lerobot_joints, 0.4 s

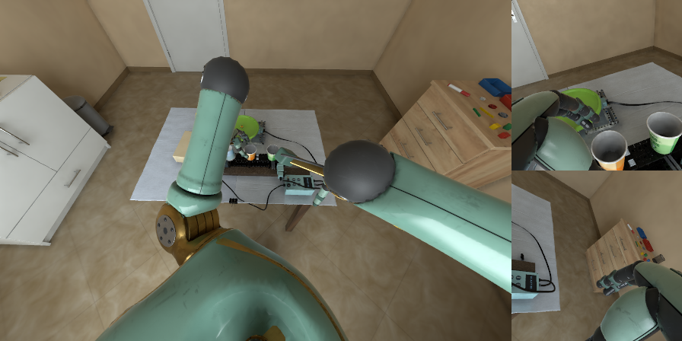R joints 142 0 85 99 104 83 -82, 323 64 1074, 0 0 -100, 100 0 0, 81, tips 13 -10 103, 18 89 104, 3 89 105. L joints 134 15 -52 131 -51 62 78, 351 368 909, 42 -37 -83, -66 -76 0, 68, tips 13 0 104, 17 -80 105, 4 -80 105. Torso joints 655. Camera 103 54 1382, 37 39 -85, 73 -69 0
{"right_j1.pos": 142.0, "right_j2.pos": 0.0, "right_j3.pos": 84.7, "right_j4.pos": 99.2, "right_j5.pos": 103.9, "right_j6.pos": 82.6, "right_j7.pos": -82.4, "right_grip.pos": 100, "right_thumb_x.pos": 12.6, "right_thumb_y.pos": -10.2, "right_thumb_z.pos": 103.3, "right_index_x.pos": 17.8, "right_index_y.pos": 89.0, "right_index_z.pos": 104.3, "right_middle_x.pos": 3.4, "right_middle_y.pos": 89.4, "right_middle_z.pos": 105.3, "left_j1.pos": 134.3, "left_j2.pos": 15.1, "left_j3.pos": -51.6, "left_j4.pos": 131.2, "left_j5.pos": -50.9, "left_j6.pos": 61.8, "left_j7.pos": 78.1, "left_grip.pos": 84, "left_thumb_x.pos": 12.8, "left_thumb_y.pos": 0.5, "left_thumb_z.pos": 104.4, "left_index_x.pos": 17.5, "left_index_y.pos": -79.6, "left_index_z.pos": 105.1, "left_middle_x.pos": 3.5, "left_middle_y.pos": -79.9, "left_middle_z.pos": 105.2, "t1.pos": 655.0}

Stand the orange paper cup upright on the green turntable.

{"right_j1.pos": 141.9, "right_j2.pos": -0.1, "right_j3.pos": 84.7, "right_j4.pos": 99.0, "right_j5.pos": 103.9, "right_j6.pos": 82.6, "right_j7.pos": -82.5, "right_grip.pos": 100, "right_thumb_x.pos": 12.6, "right_thumb_y.pos": -10.2, "right_thumb_z.pos": 103.3, "right_index_x.pos": 17.8, "right_index_y.pos": 89.0, "right_index_z.pos": 104.3, "right_middle_x.pos": 3.4, "right_middle_y.pos": 89.4, "right_middle_z.pos": 105.3, "left_j1.pos": 131.2, "left_j2.pos": 16.7, "left_j3.pos": -48.6, "left_j4.pos": 127.0, "left_j5.pos": -48.8, "left_j6.pos": 60.5, "left_j7.pos": 78.5, "left_grip.pos": 84, "left_thumb_x.pos": 12.9, "left_thumb_y.pos": 0.4, "left_thumb_z.pos": 104.3, "left_index_x.pos": 17.5, "left_index_y.pos": -79.6, "left_index_z.pos": 104.8, "left_middle_x.pos": 3.5, "left_middle_y.pos": -80.1, "left_middle_z.pos": 105.2, "t1.pos": 655.0}
